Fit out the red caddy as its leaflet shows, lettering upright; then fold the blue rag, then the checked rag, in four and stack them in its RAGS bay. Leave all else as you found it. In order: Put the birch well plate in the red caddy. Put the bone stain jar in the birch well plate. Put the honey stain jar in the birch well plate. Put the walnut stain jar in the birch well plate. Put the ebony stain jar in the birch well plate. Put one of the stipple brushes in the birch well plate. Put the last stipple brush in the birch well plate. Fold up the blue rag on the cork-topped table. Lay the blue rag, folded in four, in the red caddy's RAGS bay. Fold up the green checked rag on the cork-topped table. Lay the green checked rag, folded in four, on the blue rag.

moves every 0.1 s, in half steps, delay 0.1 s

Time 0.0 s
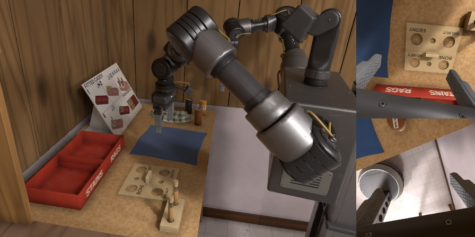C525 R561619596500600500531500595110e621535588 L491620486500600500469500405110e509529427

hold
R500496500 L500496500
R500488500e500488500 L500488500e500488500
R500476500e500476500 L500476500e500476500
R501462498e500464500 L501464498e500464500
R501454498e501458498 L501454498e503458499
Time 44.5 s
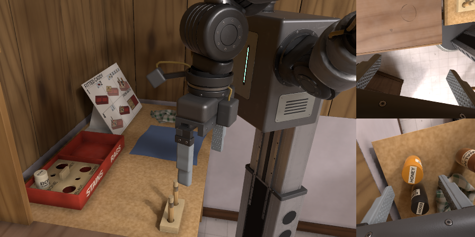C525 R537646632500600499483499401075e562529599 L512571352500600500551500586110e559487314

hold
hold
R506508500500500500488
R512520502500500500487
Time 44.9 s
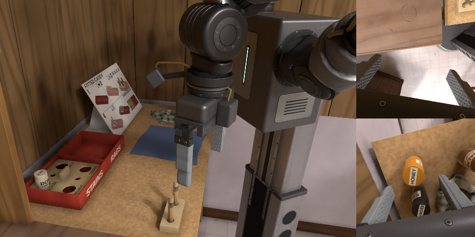C525 R537647632500600500483500401075e562530600 L512571352500600500551500586110e559487314

R512536502
R508544501
R504544501
R502536501
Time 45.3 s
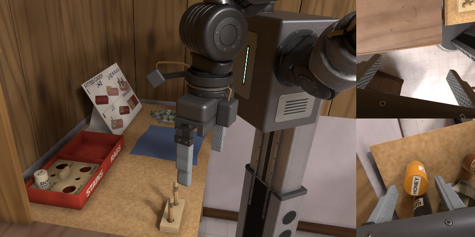C525 R539654632500600499483499401062e562535600 L512571352500600500552500586110e559487314

R500522500
hold
hold
R501500498502500501460
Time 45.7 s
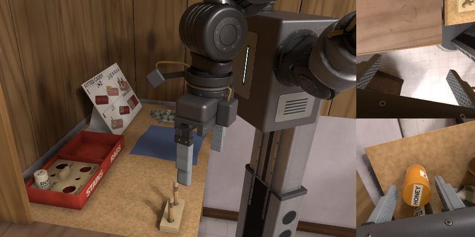C525 R540659632500600500483500401062e561539600 L512571352500600500551500586110e559487314

R500500500502500501460
R500500500500500500460
R498500499500500500460
R498500499500500500460
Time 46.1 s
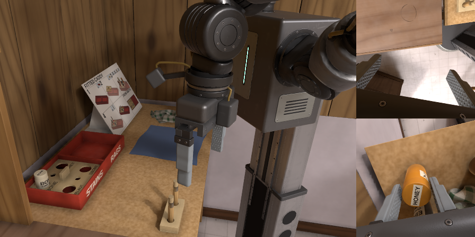C525 R540659632500600500483500401042e561539600 L512571352500600500551500586110e559487314

hold
hold
hold
R502472501e510480495
R502440501
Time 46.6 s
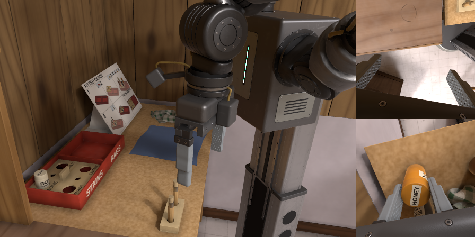C525 R539659632500600500483500401041e561539600 L512571352500600500551500586110e559487314

R503410499
R496398494
R479404475498492499500
R458424454498484499500e496432488
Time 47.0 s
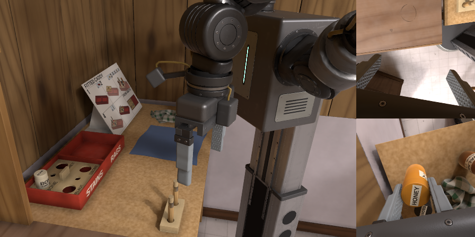C525 R539643632500600501483501401041e564525598 L512571352500600500551500586110e559487314

R433456430500474500500e487456495
R415484414500468500500e470476506
R406500405498466499500e453494517
R404502402498466499500e445502520
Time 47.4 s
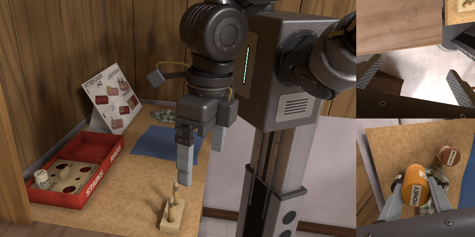C525 R527632619500600501500501400041e561515597 L512571352500600500551500586110e559487314

R404500402499464502500e438506522
R408500403499464502500e425510523
R406500403500464500500e407516525
R406500403498466499500e400524522
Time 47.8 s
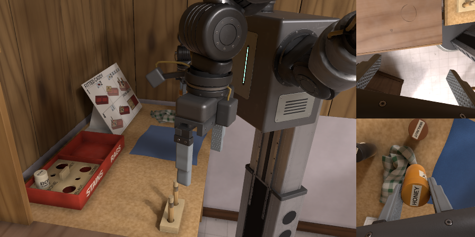C525 R507632599500600500525501403041e547516602 L512571352500600500551500586110e559487314

R404500402498466499500e389532518
R406500405500466500500e380536512
R404500404500464500500e374544506
R404500404500464500500e368556493
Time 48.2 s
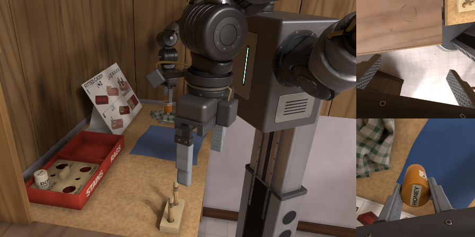C525 R488633579500600500548500412041e525522606 L512571352500600500552500586110e559487314

R404500404500466500500
R404500402500466500500
R406498403500464500500
R407500401500464500500
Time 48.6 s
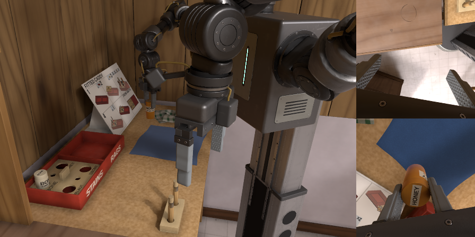C525 R468633559500600500569500427041e498534602 L512571352500600500551500586110e559487314

R407500401500466500500
R409500401499466502500e383546424
R409500401499464502500e390526418
R407498401499464502500e395506411
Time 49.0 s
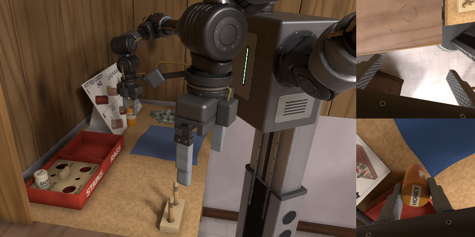C525 R449633538501600500585499447041e472546590 L512571352500600500552500586110e559487314

R407498401500464500500e399488404
R407498401500466500500e404470393
R406500403499466502500e412460388
R406498405499466502500e427466389
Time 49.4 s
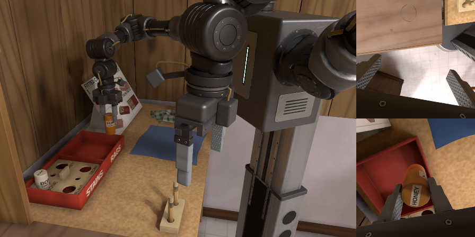C525 R430633518501600500595499470041e451545570 L512571352500600500552500586110e559487314

R406498405499464502500e438482387
R408498403499464502500e446492383
R407498401499466502500
R410504404499466502500
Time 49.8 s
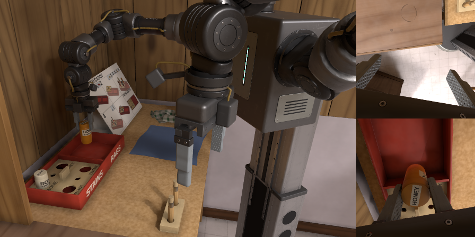C525 R410633498501600500600499495041e437540546 L512571352500600500551500586110e559487314

R425528420500472500500
R445554443500480500500
R469564469499488502500
R490554492
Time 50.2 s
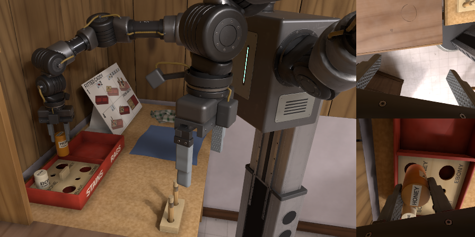C525 R394638481501600500599499515041e432543521 L512572351500600500551500586110e559487314

R503532503
hold
hold
hold
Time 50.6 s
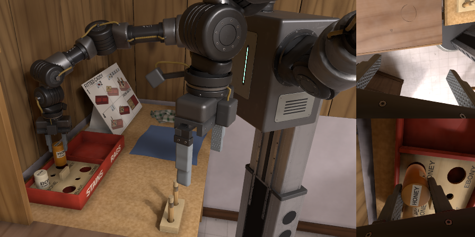C525 R393645480500600500598500517041e432548517 L512571352500600500552500586110e559487314

hold
hold
R501502503
R503506503
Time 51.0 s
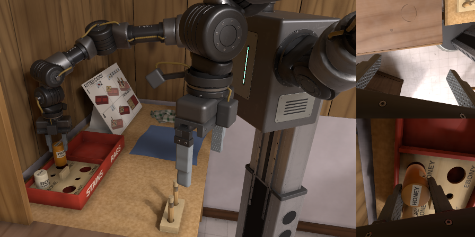C525 R393645480500600500598500517041e432548518 L512572351500600500551500586110e559487314

R503510503
R502512501
R500516500
R500518500
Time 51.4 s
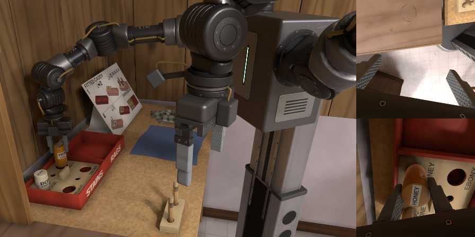C525 R393647480500600500599500517041e432549518 L512571352500600500551500586110e559487314

R500512500
hold
hold
R502512501
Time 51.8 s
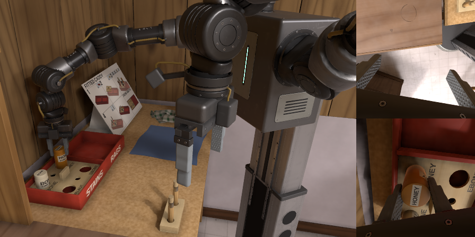C525 R393650480500600500599500517041e432551517 L512571352500600500551500586110e559487314

R502526501
R502534501
R500530500
R500518500
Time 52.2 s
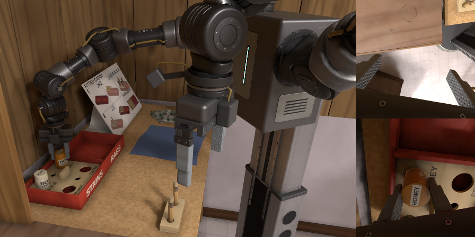C525 R393655480500600500599500517041e433554516 L512571352500600500551500586110e559487314

R500506500500500500517
hold
hold
hold
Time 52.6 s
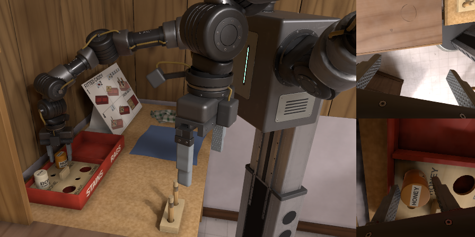C525 R393657480500600500598500517058e433556514 L512571352500600500551500586110e559487314

R500494500
R500470500
R501442503
R508420507500502500500
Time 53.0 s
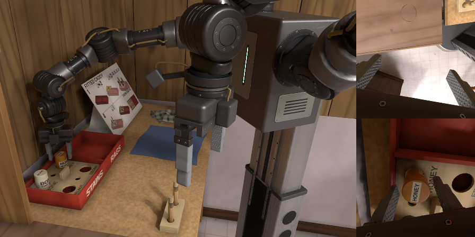C525 R393653480500600500599500517058e433554515 L512571352500600500551500586110e559487314

R521414519500506500505
R553440548500520500500
R583474574501536498509
R600494591501542498500
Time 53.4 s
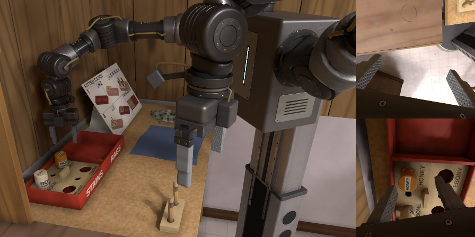C525 R400639486500600500600500508067e433544527 L512572351500600500551500586110e559487314

R603500595500542500504
R605502595500542500500
R605502591501542498503e553498608
R605500591501542498500e561498604
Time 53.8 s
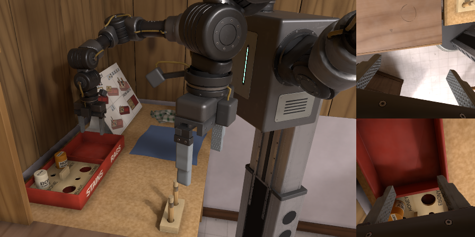C525 R421639505499600500598501478074e441545553 L512571352500600500551500586110e559487314

R603500590501542498500e567496600
R604502593499542497500
R603502596499542497500
R595500600501542498500
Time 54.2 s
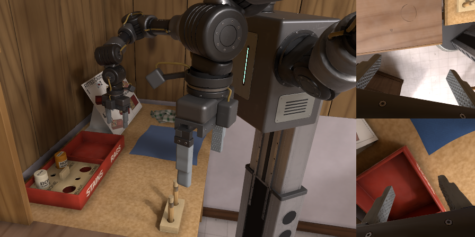C525 R442639524500600500587500450074e455544574 L512572351500600500551500586110e559487314

R586500605501542498504
R581500610500542500500
R578500611500542500500
R581500610500540500497
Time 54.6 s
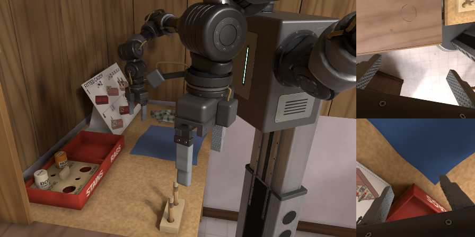C525 R460639546500600500568500426078e478543594 L512571352500600500551500586110e559487314

R588500606501540498500e651478553
R594498597501538498500e652480538
R601498589500538500500e661480527
R609500580500538500500e656476512
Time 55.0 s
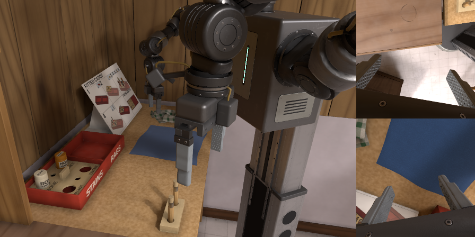C525 R478639568500600500544500410075e509538605 L512571352500600500551500586110e559487314

R614500571500538500500e657476497
R620500567500540500500e654476483
R619498564500540500500e652476470
R618500568500542500500e634468461
